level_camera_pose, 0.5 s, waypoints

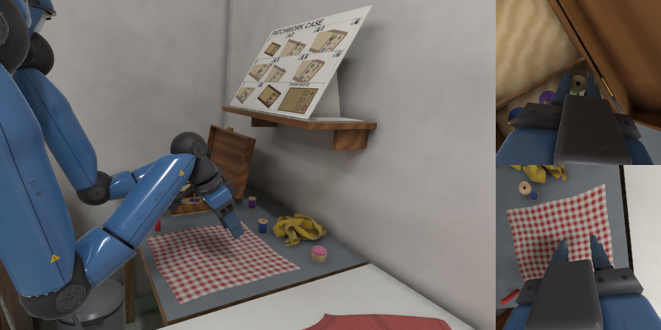R -17 322 669, 44 87 24, 48 0 -88, 44. L -114 379 1101, 13 77 63, 98 0 -20, 29. Base. Camera 420, 2 24 97, 100 -6 0
R496580417544587524548500412044 L471595525513577563598500480029 B500500500

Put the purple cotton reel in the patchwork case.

L471594525513577563598500480044
